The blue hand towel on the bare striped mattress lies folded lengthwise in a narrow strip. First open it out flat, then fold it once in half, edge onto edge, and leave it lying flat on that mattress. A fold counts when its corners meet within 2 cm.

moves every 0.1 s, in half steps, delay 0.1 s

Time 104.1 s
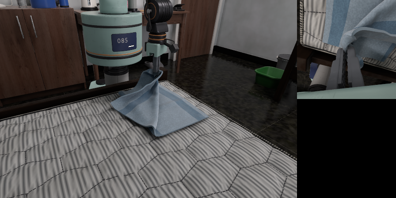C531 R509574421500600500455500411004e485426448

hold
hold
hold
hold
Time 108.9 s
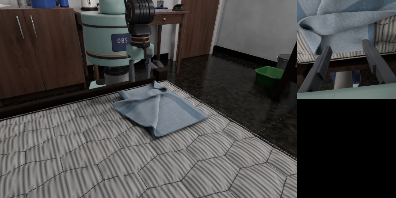C531 R492574409500600500414500449056e476428444

R461496470500544500500
R463496471500544500500
R461498474500544500500
R463498471500546500500
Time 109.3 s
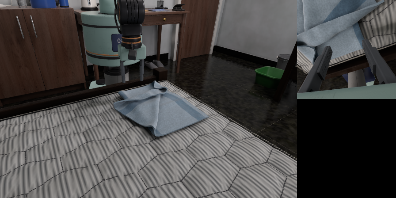C531 R485574403500600500403500475056e473428443

R463498473500544500500
R466496475500540500500
R473496479500532500500
R480498484500524500500
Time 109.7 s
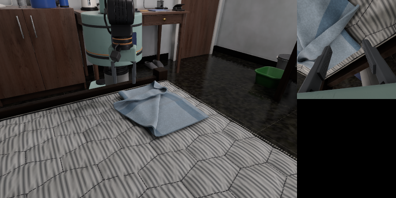C531 R479573398501600500400501502056e471429442

R488500490498514500500
hold
hold
R500498500500500500500
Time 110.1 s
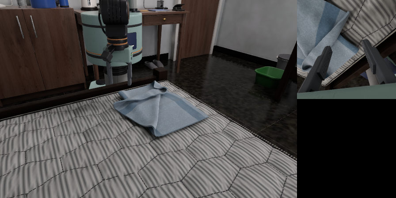C531 R477573397500600499401500510056e471429441

hold
hold
R500502498500506500500
R499504496500516500497
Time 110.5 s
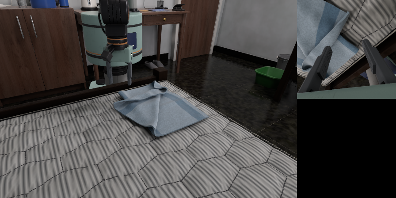C531 R477573397500600499401500510056e471430441

R498508492500526500500
R500510490500534500500
R497514488500540500495
R497514488500542500500
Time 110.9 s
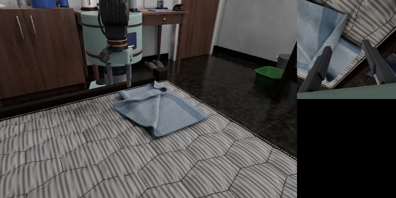C531 R476575395500600499404500527055e473432440

R497514486500542500500
R497512486500542500497
R497514488500542500500
R495514487500542500500
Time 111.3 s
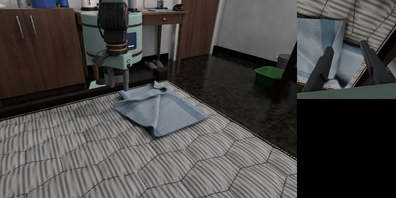C531 R476577393500600500415500552048e476435439

R497514486500542500500
R497514486500542500496
R497514488500542500500
R498514490500540500500
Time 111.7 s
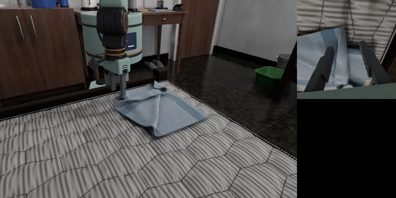C531 R475580390500600500432500573044e478439438

R498514492500532500500
R499516494498524500500
R499522494
R499532496500506500500
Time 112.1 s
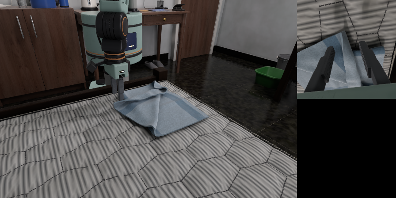C531 R475583389500600499447500585044e480442437

R500538498
R500534500500500500489
R498524502
R500514500500500500478
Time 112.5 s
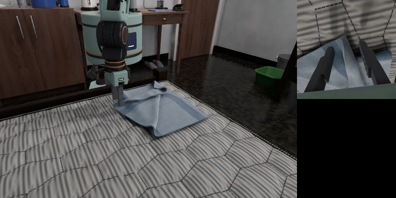C531 R475590388500600500448500586044e480448435

R500508500
R500508500500500500486
R500508500
R500508500498500500487
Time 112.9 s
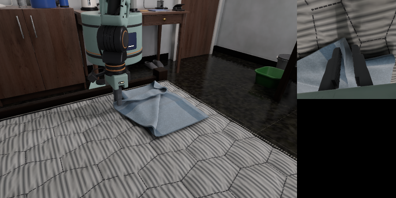C531 R475591388500600500448500586012e480449435

R500506500
R500506500500500500500
R500504500
hold
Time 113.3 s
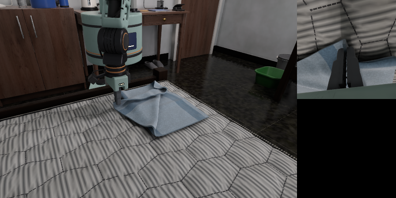C531 R475593388500600499448500586002e480450434

hold
hold
R500496500
R500490500
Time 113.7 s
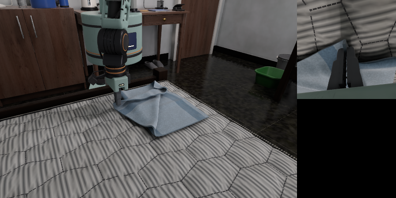C531 R475593388500600500448500586002e480450434

R506480499
R512472497
R515470495
R513474495
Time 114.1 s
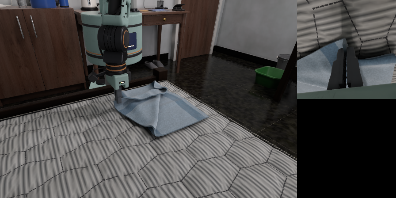C531 R476589388500600499448500586002e482447436

R507482496
hold
hold
hold
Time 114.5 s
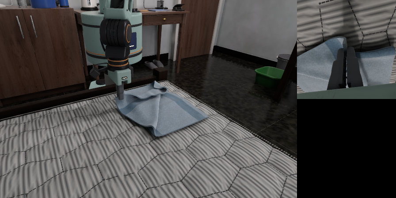C531 R478587387500600500448500586002e482446437

R506492501500492500500
R513482501500484500500
R523470501500472500500
R533464499500464500500
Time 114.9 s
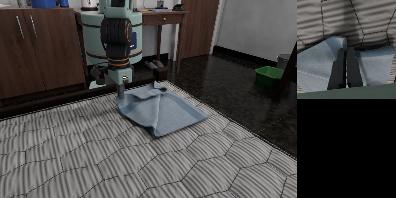C531 R479585387500600500443500582002e483444438

R546458496500458500500
R556456496500456500500
R566456494500456500500
R572460490500456500500
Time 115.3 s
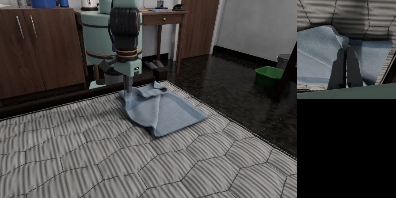C531 R488577387500600499424500565002e486439441

R579468489500456500500
R581474488500456500500
R588478489500456500500
R590484488500456500500
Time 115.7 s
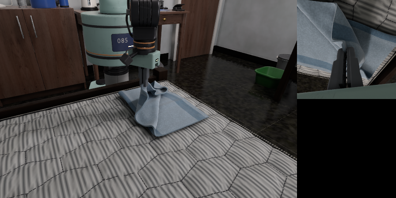C531 R502572385500600499409500541002e491438444

R590492488500456500500
R590500488500456500500
R590508490500456498500
R588512489500456498500
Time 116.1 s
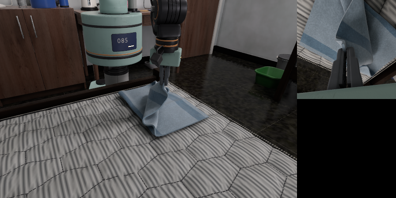C531 R519571382500600500401500514002e497443444

R584520490500454500500
R580524491500456500500
R574530490500456500500
R563532490500460498500
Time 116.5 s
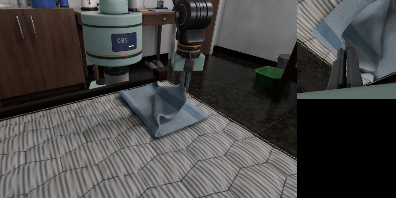C531 R534574380500600500401500486002e502453443

R550528493500468498500
R534520497500476498500
R518510498
R508504498500494500500
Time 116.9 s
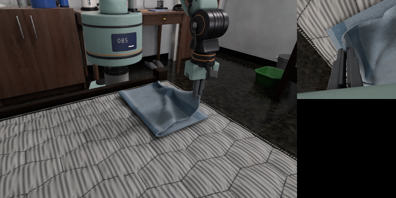C531 R542579379501600500406501467002e504460443

hold
hold
hold
hold
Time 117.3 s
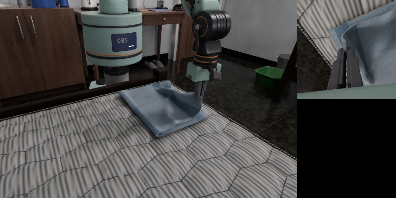C531 R543579379501600500406501466002e504461443

hold
hold
R508512500500490500500
R518526500500478500500
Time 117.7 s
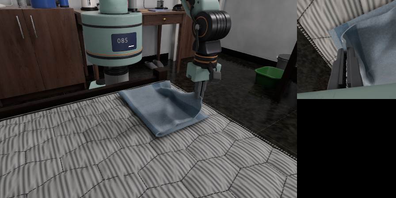C531 R543580379501600500406501466002e504461442

R526542498500468500500
R528544498498466500500
R522542497498476500500
R514538499
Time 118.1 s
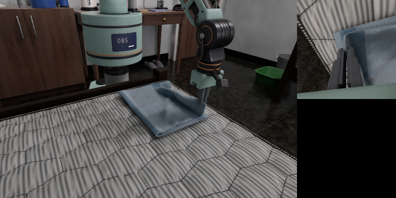C531 R547587379500600500414500449002e506471442

R506536501
R504532499
R502522502
hold
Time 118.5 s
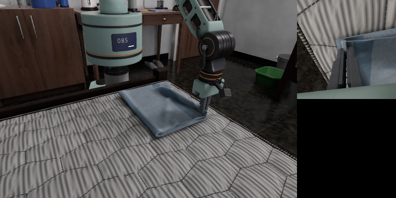C531 R549593379500600500415500447002e507476442

hold
hold
R498480498
R496458499
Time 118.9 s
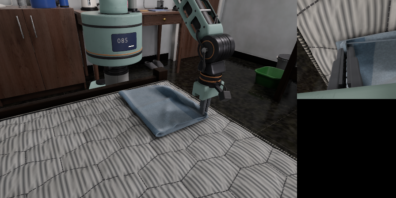C531 R549594379500600500415500447002e507476442

R493436495
R488426492
R480418486
R474414483
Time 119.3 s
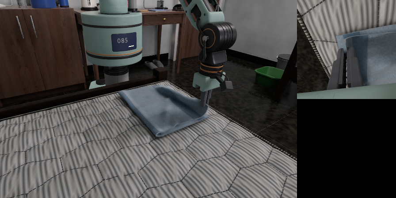C531 R547583378500600499415500447002e505465442

R476426483
R481444488
R489470494
R495486497
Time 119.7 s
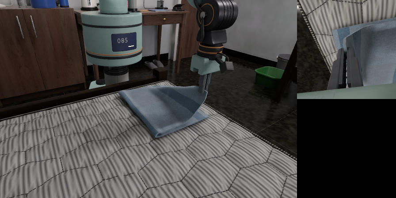C531 R543570375501600499415500447002e502457442

hold
hold
hold
hold
